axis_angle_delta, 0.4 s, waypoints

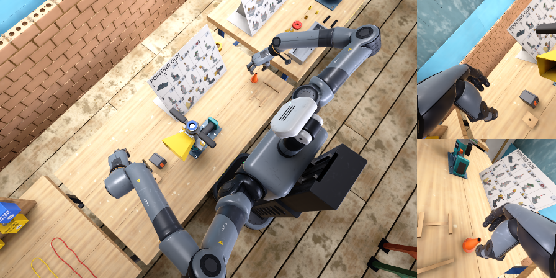R 381 -415 107, 0 0 -100, 65 76 0, 44, tips 17 17 123, 26 77 125, 6 77 125, -13 40 67. L 471 370 334, 0 -1 -100, -94 34 0, 53, tips 16 -12 124, 27 -81 125, 6 -81 125, -13 -40 66. Base. Camera 111 330 1302, 18 -23 -96, -78 -63 0

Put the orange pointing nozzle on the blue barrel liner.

right position: 0.1 0.1 -8.3; rotation: -0.72 -0.69 0.09 0.4; gripper: 4.4; thumb: 0.0 0.0 0.0; index: 0.0 0.0 0.0; middle: 0.0 0.0 0.0; ring: 0.0 0.0 0.0
left position: 0.1 -0.1 0.0; gripper: 5.3; thumb: 0.0 0.0 0.0; index: 0.0 0.0 0.0; middle: 0.0 0.0 0.0; ring: 0.0 0.0 -0.1
base: 0.0 0.0 0.0
